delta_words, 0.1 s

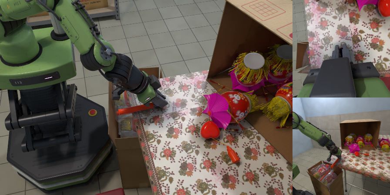R 50 683 565, 56 81 16, 27 0 -96, 13. Camera 704, 0 76 65, 100 0 0

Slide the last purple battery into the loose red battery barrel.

R left 3 down 1 near 1 close 13
